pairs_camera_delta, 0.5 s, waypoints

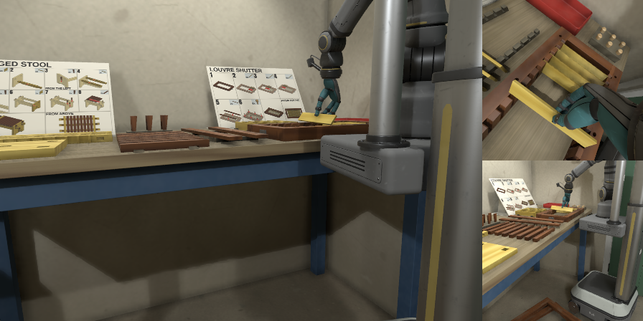R 248 -147 1006, -53 83 15, 81 46 37, 2, tips 13 33 105, 18 47 106, 3 48 105. Base. Camera 893, -2 -99 -17

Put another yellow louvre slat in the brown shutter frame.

position x=-3 y=+6 z=-2 rotation rx=+0.4 ry=+0.0 rz=+0.3 grip=-2 thumb thumb_x=+1 thumb_y=+10 thumb_z=-3 index index_x=+0 index_y=-6 index_z=-2 middle middle_x=+0 middle_y=-3 middle_z=-2
